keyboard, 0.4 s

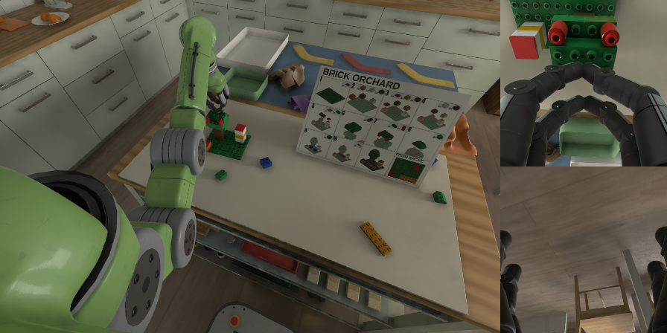R 589 692 -197, 16 98 -13, 63 0 77, 126, tips 18 -74 147, 18 74 147, -18 74 147, -18 -74 147. L -113 493 653, 7 98 20, -95 0 32, 0, tips 18 4 146, 18 -7 147, -18 -4 147, -18 6 146. Base. Head 24 52. Camera 1510, 0 79 61, 100 0 0

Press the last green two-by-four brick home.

L> f12 s2
